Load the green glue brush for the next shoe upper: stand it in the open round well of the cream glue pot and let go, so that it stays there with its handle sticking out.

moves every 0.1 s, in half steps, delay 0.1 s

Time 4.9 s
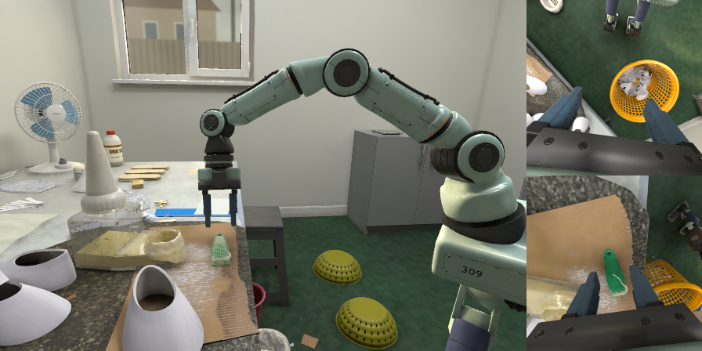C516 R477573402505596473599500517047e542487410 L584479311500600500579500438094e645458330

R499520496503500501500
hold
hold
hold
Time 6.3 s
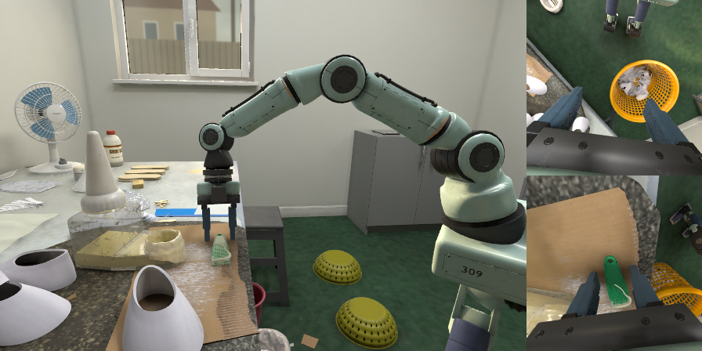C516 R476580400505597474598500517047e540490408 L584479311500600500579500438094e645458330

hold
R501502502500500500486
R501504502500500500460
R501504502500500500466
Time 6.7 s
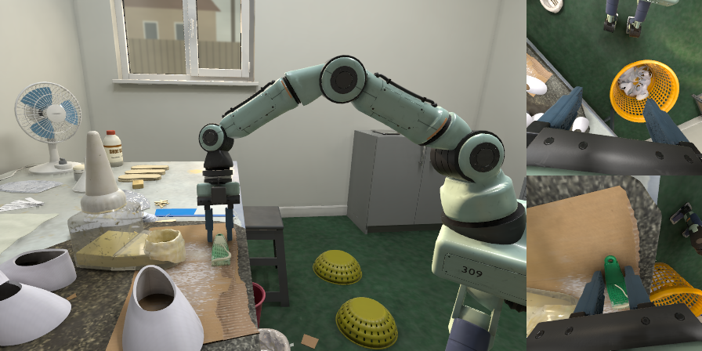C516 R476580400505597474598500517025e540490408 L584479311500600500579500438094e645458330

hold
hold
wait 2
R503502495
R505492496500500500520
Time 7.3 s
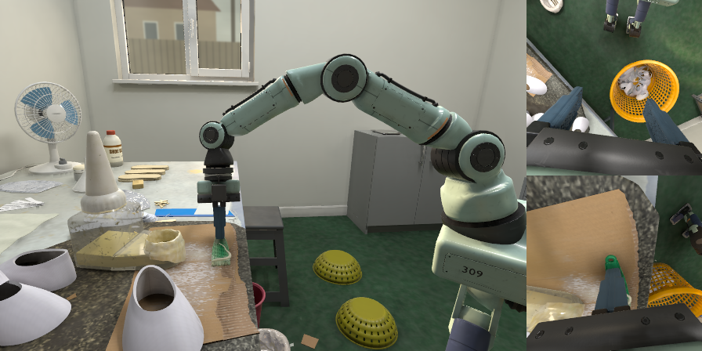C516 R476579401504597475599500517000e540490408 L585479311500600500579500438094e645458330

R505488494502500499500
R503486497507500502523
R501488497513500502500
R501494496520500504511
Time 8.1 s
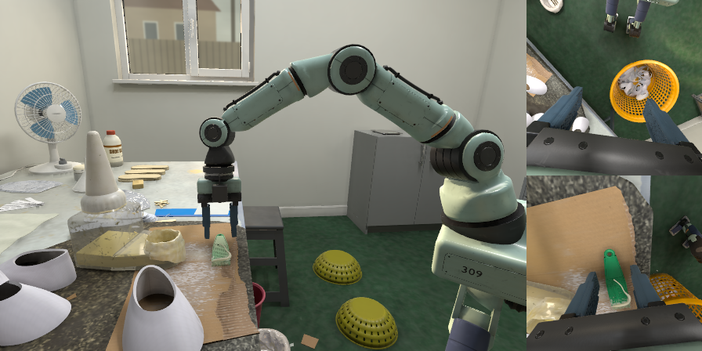C516 R477577399502599489599500517049e543486403 L584479311500600500579500438094e645458330

R499510498518500503500
R499510498511500503500
R499508498
hold
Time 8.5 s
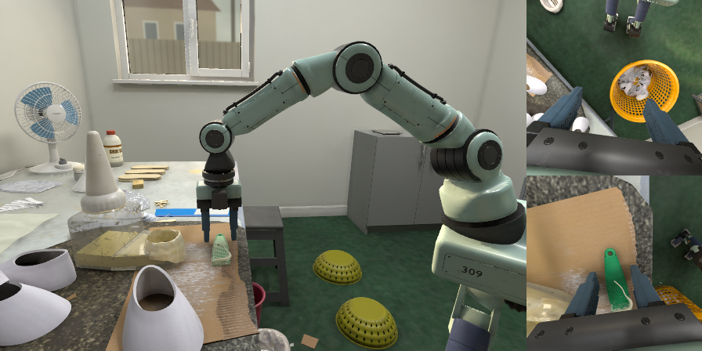C516 R477579399500600500599500517049e543485399 L584479311500600500579500438094e645458330

R500502500
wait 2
R500502500
R498506501
R498508501
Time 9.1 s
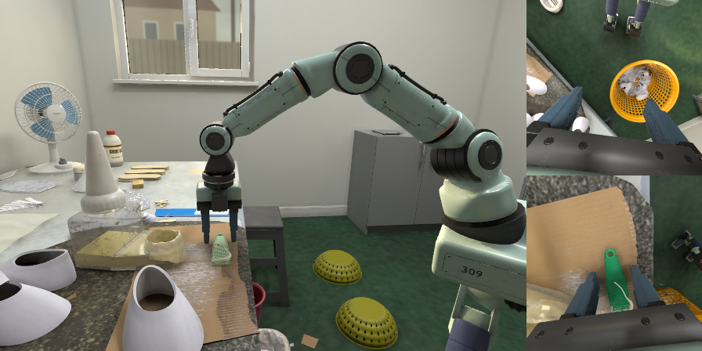C516 R477580399499600501599500517049e543486398 L584479311500600500579500438094e645458330

R499508498
R499506498
hold
R500504500
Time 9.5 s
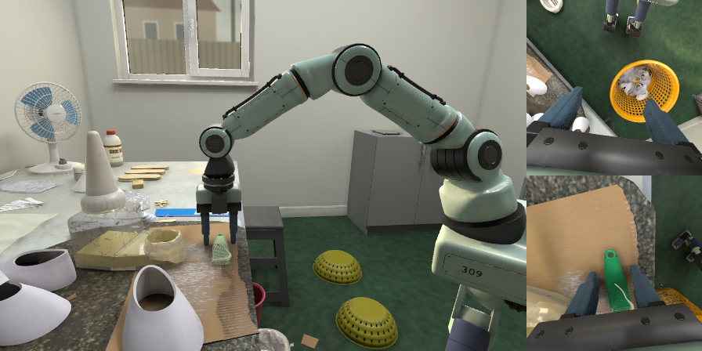C516 R476581399500600501599500517049e543486398 L584479311500600500579500438094e645458330

hold
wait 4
R500502500
hold
R502504499
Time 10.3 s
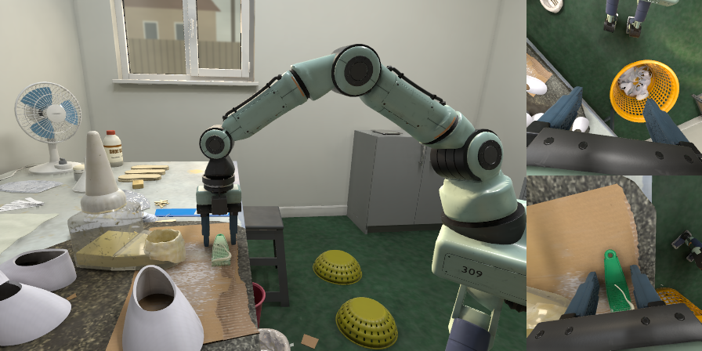C516 R476581399499600501599500517049e543487398 L584479311500600500579500438094e645458330

hold
hold
R500500500
hold
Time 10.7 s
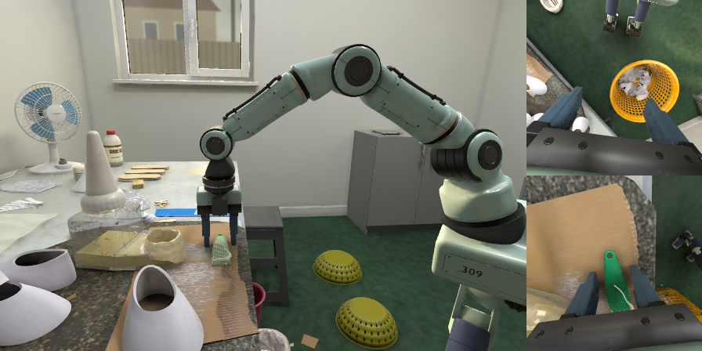C516 R477582399499600501599500517049e543487398 L584479311500600500579500438094e645458330

hold
hold
hold
hold
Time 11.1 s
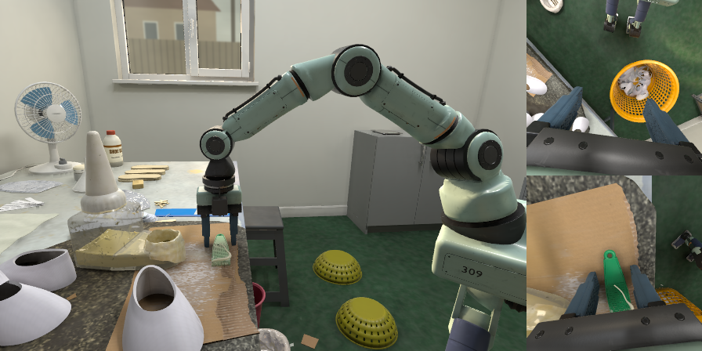C516 R477582399500600501599500517049e542487398 L584479311500600500579500438094e645458330

R500500500500500500495
hold
R500500500500500500495
hold
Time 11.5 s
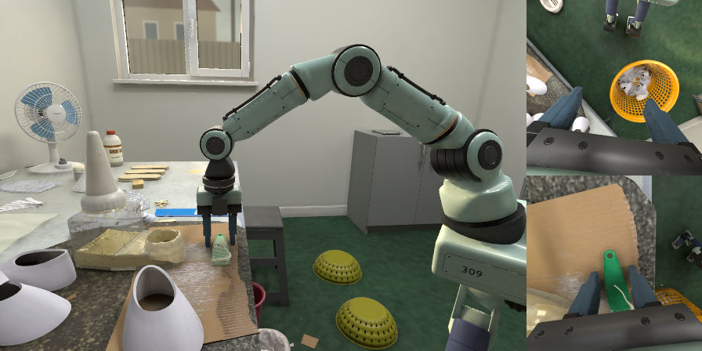C516 R477582399500600501599500517044e542487398 L584479311500600500579500438094e645458330

R500500500500500500495
hold
R500500500500500500495
hold
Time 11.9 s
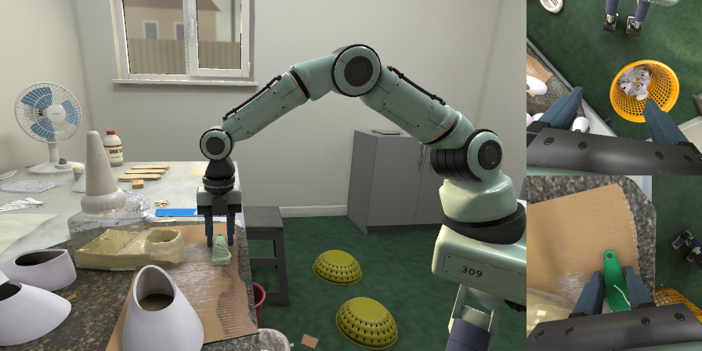C516 R477582399500600501599500517036e542487398 L584479311500600500579500438094e645458330

R500500500500500500495
hold
hold
hold
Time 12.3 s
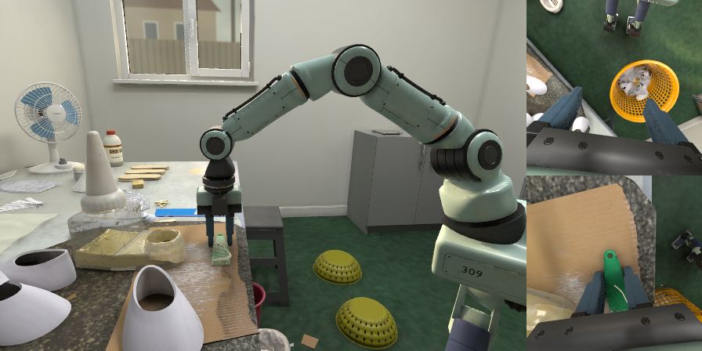C516 R477582399500600501599500517031e542487398 L584479311500600500579500438094e645458330

hold
hold
hold
hold
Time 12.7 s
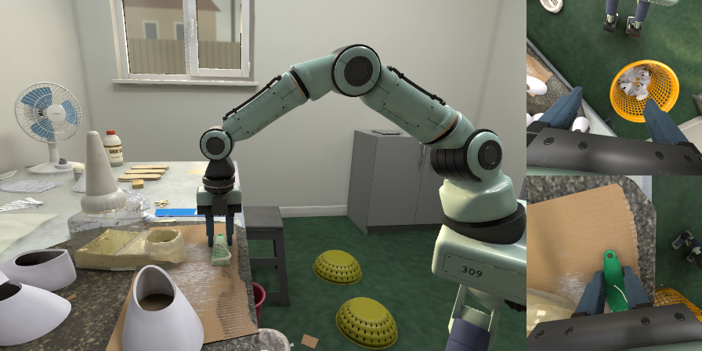C516 R477582399500600501599500517031e542487398 L584479311500600500579500438094e645458330

hold
hold
hold
hold
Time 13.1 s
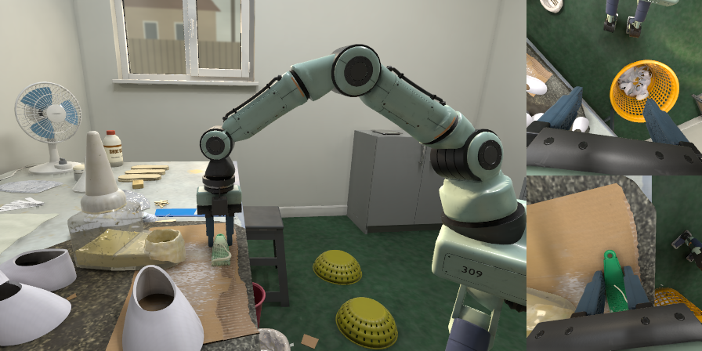C516 R477582399500600501599500517031e542487398 L584479311500600500579500438094e645458330

hold
hold
R500496500
R500492500
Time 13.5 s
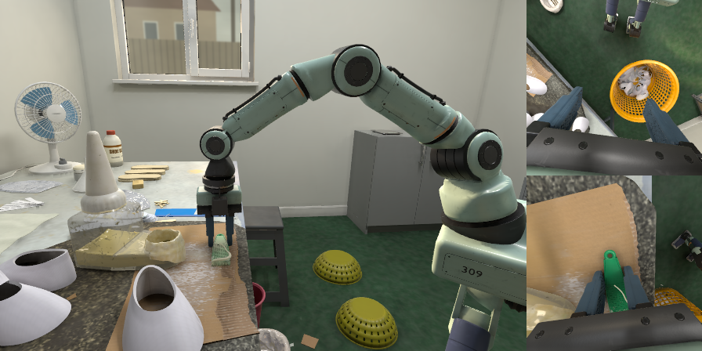C516 R477582399500600501599500517031e542487398 L584479311500600500579500438094e645458330

R500486500
R501482502
R498478501
R496476501503498501500
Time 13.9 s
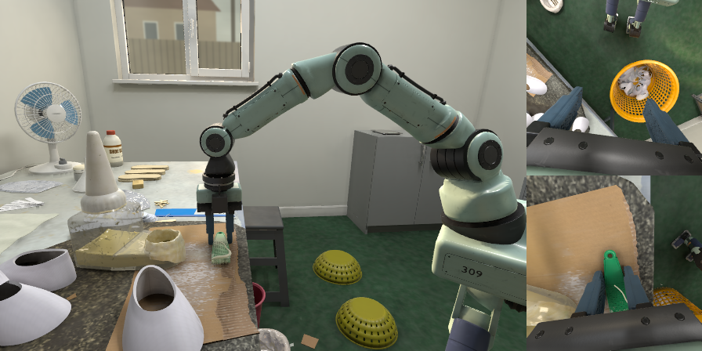C516 R477580399500600501599500517031e543486398 L584479311500600500579500438094e645458330

R494472500506494505500
R489468499509492508500
R485462498512490511500
R481458500514488512500
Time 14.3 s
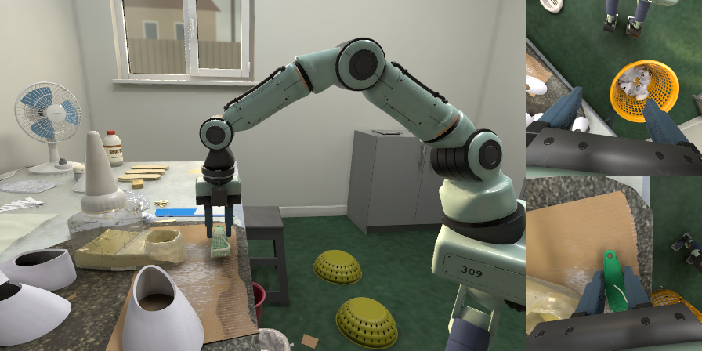C516 R476575399497600504598502520031e545484398 L584479311500600500579500438094e645458330

R479456500515486514500
R475454499517484514500
R472454498517484516500
R469452495520482517500
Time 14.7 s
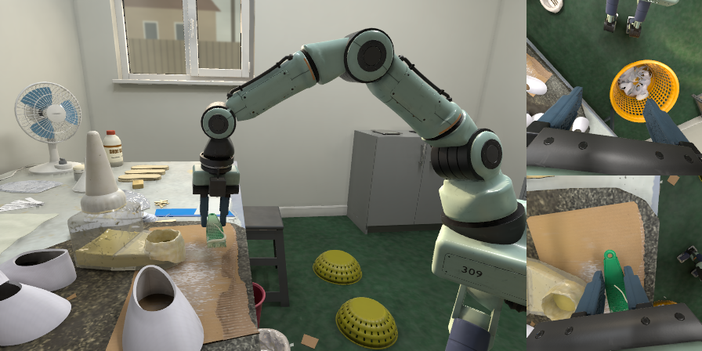C516 R472568399489599511596507527031e547480396 L584479311500600500579500438094e645458330

R468452497520482519500
R465452496521480521500
R465452494524478522500
R464454490524478522500
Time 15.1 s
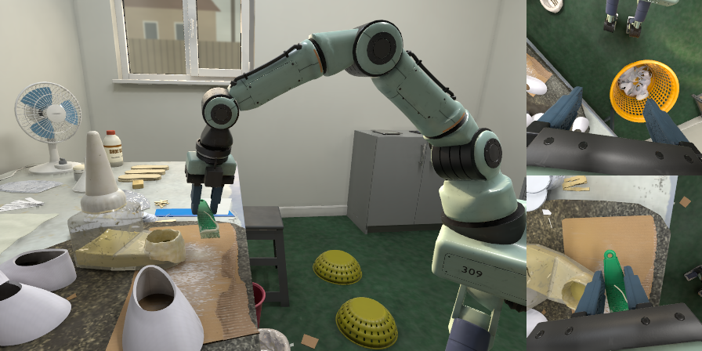C516 R467560398478595521591513538031e550477394 L584479311500600500579500438094e645458330

R463452488524476524500
R463452488524476524500
R463454488527476525500
R463456488527476525500
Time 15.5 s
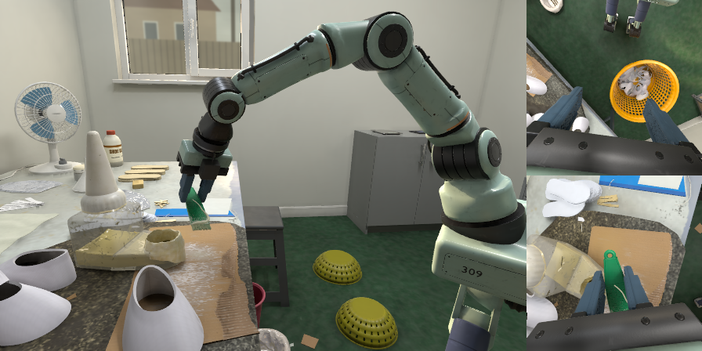C516 R461553397462588529583518552031e553475391 L584479311500600500579500438094e645458330

R464460486529476525500
R466464483529474525500
R467466481527474527500
R469470482527474525500
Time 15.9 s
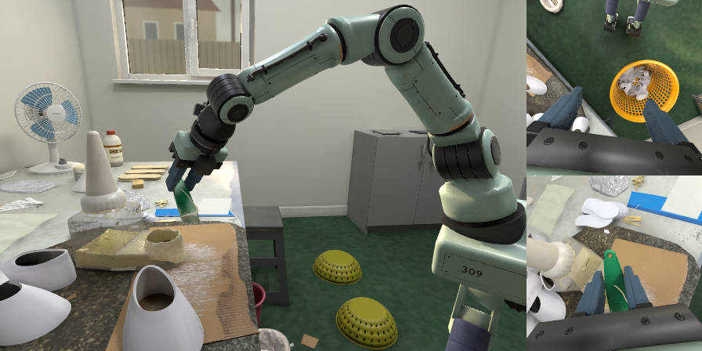C516 R455546395446576536572520566031e555473387 L584479311500600500579500438094e645458330

R469470482527476525500
R471474482526476523500e515504454
R475480480524476524500
R478484482524476524500
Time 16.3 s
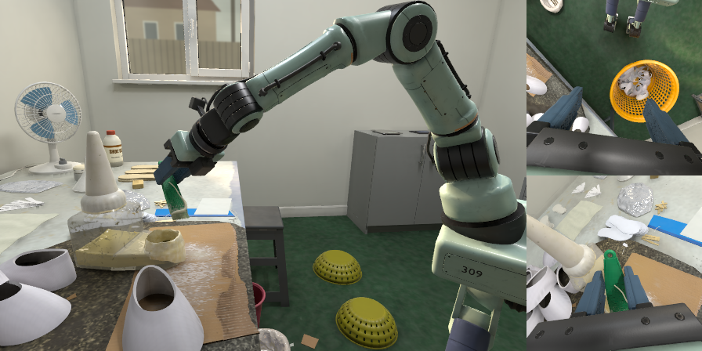C516 R450541392431561538559518579031e557473382 L584479311500600500579500438094e645458330

R480488483524478522500
R483492484523480520500
R485494484520482519500
R489496485520482519500e518550417
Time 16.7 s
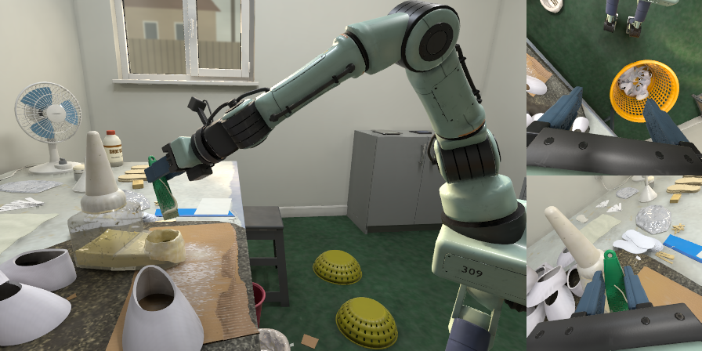C516 R446539389419547535546514588031e560476371 L584479311500600500579500438094e646458330

R490498486518484517500e511538446
R490502488515484516500e499518484
R491504490515486514500e488502510
R490506488512486513500e485498519
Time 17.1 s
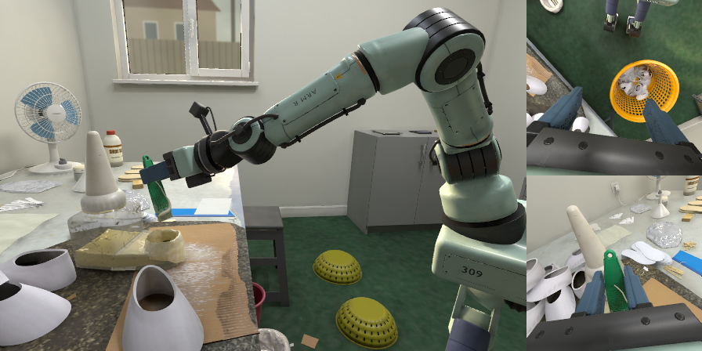C516 R444538387412535532536508593031e562483361 L584479311500600500579500438094e645459330

R490506486512488511500
R492506488509488510500
R495506491509490508500
R496506493507492508500
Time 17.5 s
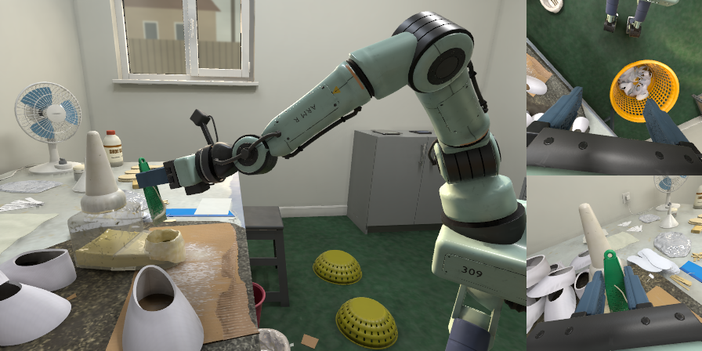C516 R443539385407526527529503596031e560483363 L584479311500600500579500438094e645459330

R498506492506494506500
R498506494506494505500
hold
hold
